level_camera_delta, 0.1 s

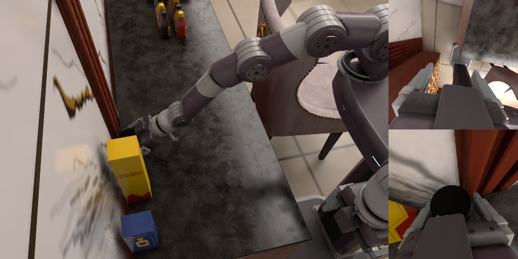R -221 865 538, -80 59 -12, -15 0 99, 94. L 282 593 174, 0 100 0, -22 0 98, 94. Camera 914, 0 82 57, 100 0 0

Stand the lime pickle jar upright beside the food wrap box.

R506495501500500500500 L500500500500500500500
